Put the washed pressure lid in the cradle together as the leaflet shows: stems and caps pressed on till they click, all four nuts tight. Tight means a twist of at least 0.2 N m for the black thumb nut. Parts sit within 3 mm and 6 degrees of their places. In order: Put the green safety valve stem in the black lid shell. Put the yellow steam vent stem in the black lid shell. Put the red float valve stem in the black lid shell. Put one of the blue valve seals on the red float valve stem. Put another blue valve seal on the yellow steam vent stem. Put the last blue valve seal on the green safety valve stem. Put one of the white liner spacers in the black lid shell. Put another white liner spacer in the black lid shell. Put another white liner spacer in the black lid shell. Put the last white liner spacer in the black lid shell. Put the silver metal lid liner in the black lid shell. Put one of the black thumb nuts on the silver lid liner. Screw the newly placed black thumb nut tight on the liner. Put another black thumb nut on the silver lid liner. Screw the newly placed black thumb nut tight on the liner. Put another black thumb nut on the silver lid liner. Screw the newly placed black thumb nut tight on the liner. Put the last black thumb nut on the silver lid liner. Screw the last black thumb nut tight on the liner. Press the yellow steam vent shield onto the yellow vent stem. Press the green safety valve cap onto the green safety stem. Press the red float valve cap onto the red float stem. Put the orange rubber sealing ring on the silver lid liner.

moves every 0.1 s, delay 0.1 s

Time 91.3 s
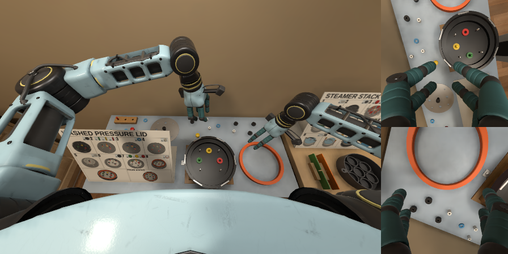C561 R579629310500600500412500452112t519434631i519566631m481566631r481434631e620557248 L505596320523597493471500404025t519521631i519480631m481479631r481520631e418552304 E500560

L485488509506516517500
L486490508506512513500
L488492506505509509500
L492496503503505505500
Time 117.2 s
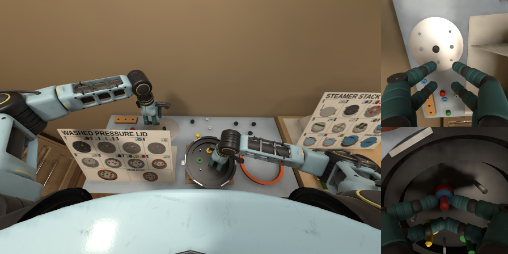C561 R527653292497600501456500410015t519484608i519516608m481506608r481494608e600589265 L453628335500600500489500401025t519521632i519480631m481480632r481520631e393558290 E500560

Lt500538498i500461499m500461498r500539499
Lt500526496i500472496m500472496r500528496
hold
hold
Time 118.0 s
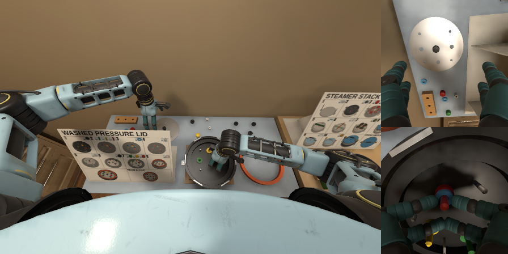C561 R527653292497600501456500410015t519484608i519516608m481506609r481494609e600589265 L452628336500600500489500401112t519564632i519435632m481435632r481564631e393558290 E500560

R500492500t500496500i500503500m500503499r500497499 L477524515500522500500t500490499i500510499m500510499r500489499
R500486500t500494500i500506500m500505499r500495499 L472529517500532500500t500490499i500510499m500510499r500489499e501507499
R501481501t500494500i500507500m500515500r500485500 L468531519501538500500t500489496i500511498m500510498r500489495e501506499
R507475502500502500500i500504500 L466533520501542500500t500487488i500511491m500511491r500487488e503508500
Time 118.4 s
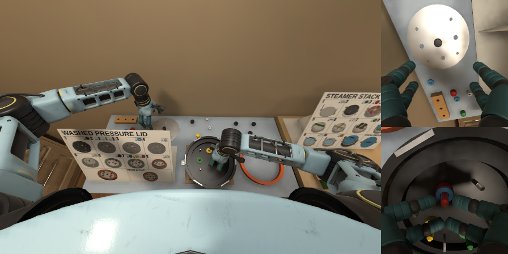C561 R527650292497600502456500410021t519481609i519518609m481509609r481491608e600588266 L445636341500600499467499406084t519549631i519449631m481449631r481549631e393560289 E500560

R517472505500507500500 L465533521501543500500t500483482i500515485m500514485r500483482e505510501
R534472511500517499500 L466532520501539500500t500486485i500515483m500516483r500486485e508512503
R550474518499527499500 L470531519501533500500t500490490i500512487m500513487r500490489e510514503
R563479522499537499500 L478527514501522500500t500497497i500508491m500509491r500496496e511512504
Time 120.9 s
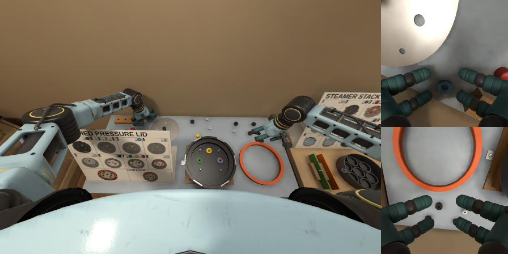C561 R581634311500600500401500488029t519477609i519522609m481522609r481477609e620558248 L428666355500600499414500448034t519525610i519475609m481475609r481525609e404573293 E500560

hold
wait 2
L499500499
hold
Lt500496500i500505500m500505500r500495500
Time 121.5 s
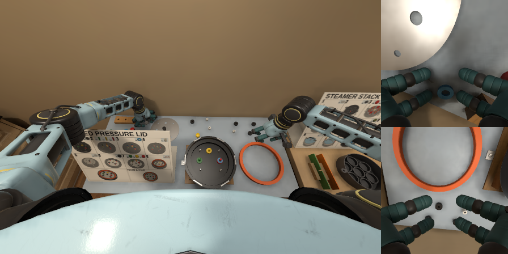C561 R581634311500600500401500488029t519477609i519522609m481522609r481477609e620558248 L428669355500600499414500448034t519525610i519475609m481475609r481525609e405575293 E500560

L500500498
Lt500496500i500505500r500495500
Lt500494500i500505500m500505500r500495500
Li500505500m500505500r500495500
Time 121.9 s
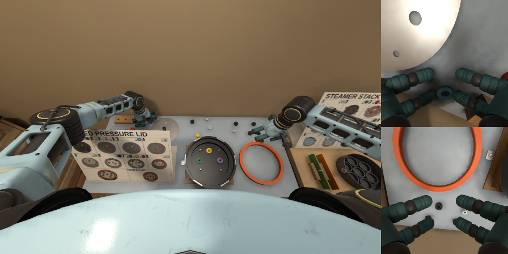C561 R581634311500600500401500488029t519477609i519522609m481522609r481477609e620558248 L428669355500600500414500448025t519521610i519480609m481479609r481520609e405575293 E500560

Lt500494500i500505500m500505500r500495500
Lt500494500i500505500m500500499r500501500
Lt500494500i500505500r500501500
Lt500494499i500505499
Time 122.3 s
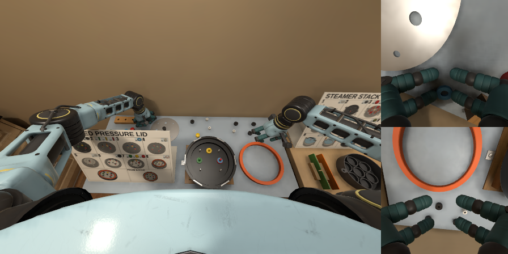C561 R581634311500600500401500488029t519477609i519522609m481522609r481477609e620558248 L428669355500600500414500448011t519513610i519486609m481482610r481518609e405575293 E500560

Lt500494500i500505500
Lt500495500i500505500
Lt500496500i500505500
Li500505500
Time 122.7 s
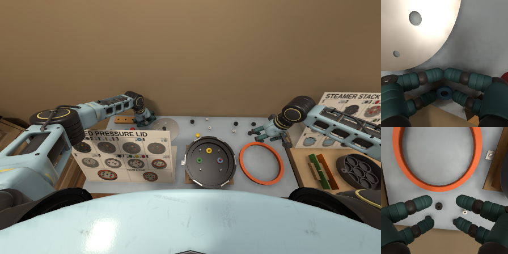C561 R581634311500600500401500488029t519477609i519522609m481522609r481477609e620558248 L428669355500600499414500448000t519506610i519492609m481481609r481518609e405575293 E500560

Lt500499498i500502498m500502499r500497498
L500500499t500498497i500503496m500504498r500495497
L500501499m500504498
Lt500497499m500504499
Li500503498r500497499
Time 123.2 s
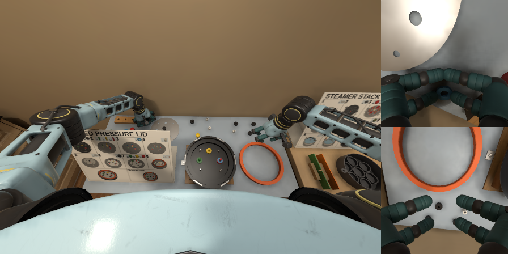C561 R581634311500600500401500488029t519477609i519522609m481522609r481477609e620558249 L428669355500600500414500448000t519505608i519493608m481483608r481516608e405575293 E500560

L499501499t500498499m500503499
Lr500497499
hold
hold
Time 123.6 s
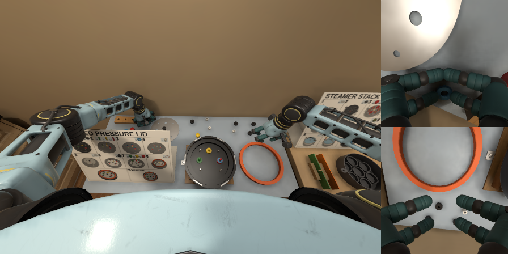C561 R581634311500600500401500488029t519477609i519522609m481522609r481477609e620558249 L428669355500600500414500448000t519505609i519493608m481484607r481516607e405575293 E500560

hold
L499499499500501500500
L498498499500502500500
L498494499
L499491498
R500499498 L499488498t500498499r500497499
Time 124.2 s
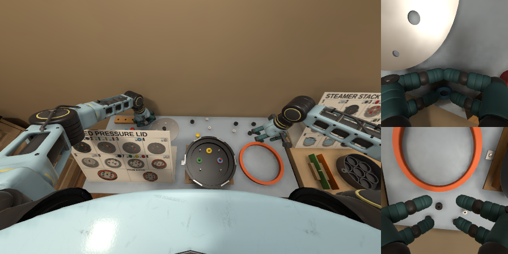C561 R581634311500600500401500488029t519477609i519522609m481522609r481477609e620558248 L427669355500600500414500450000t519505609i519493608m481484608r481515608e405574292 E500560

L500487497
L502486496
L506486494
L511486492
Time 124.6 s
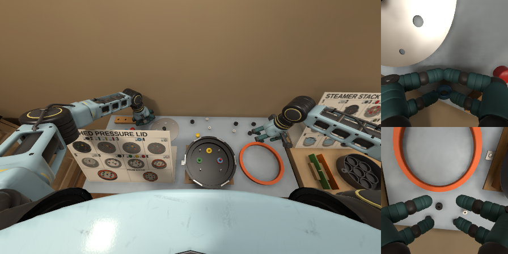C561 R581634311500600500401500488029t519477609i519522609m481522609r481477609e620558248 L428665354500600500413500450000t519505609i519493608m481484608r481515608e402572292 E500560

L517486489
L522487486
L525489483500501499500
L528491482
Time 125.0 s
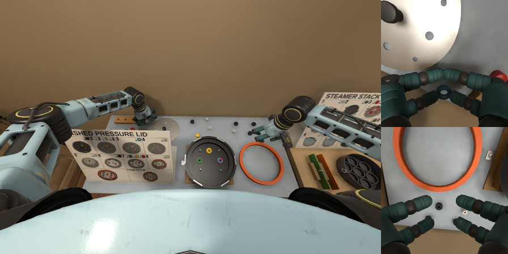C561 R581634311500600500401500488029t519477609i519522609m481522609r481477609e620558248 L432660352500600500413500450000t519505609i519493608m481484608r481515608e399570291 E500560

L528493482
L529494483499501500500
L528494483e506496506
L529494483e506497505
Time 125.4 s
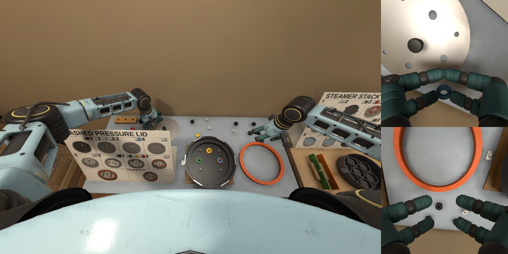C561 R581634311500600500401500488029t519477609i519522609m481522609r481477609e620558248 L443657345500600500413500451000t519505609i519493608m481484608r481515608e399569291 E500560

L529495482500501500500e507499505
L529495482e507501504
L527495482500502499500e507501504
L526495482
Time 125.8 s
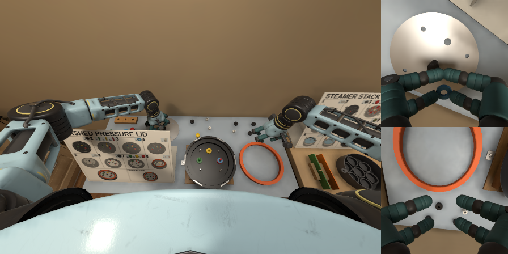C561 R581634311500600500401500488029t519477609i519522609m481522609r481477609e620558248 L453655339500600500412500452000t519505609i519493608m481484608r481515608e401568293 E500560

L527495482
L528494482499501500500
L528494482499501500500
L529493481500502500500
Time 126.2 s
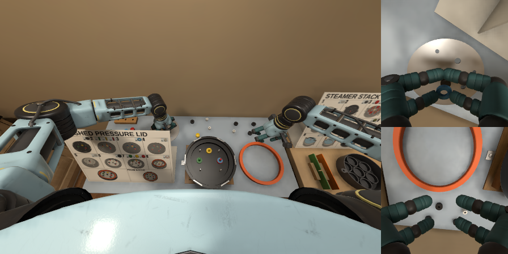C561 R581634311500600500401500488029t519477609i519522609m481522609r481477609e620558248 L463654333500600500412500453000t519505609i519493608m481484608r481515608e403569294 E500560

L529494481
L529494481500502500500
L528495482
L528495483e517502507
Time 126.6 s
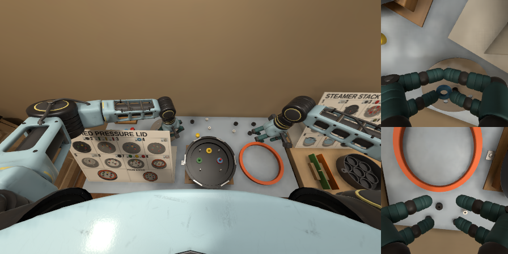C561 R581634311500600500401500488029t519477609i519522609m481522609r481477609e620558248 L473652327500600500411500455000t519505609i519493608m481484608r481515608e408570296 E500560

L529495483500501499500e519500508
L529494483
L528494482500502500500
L528494482
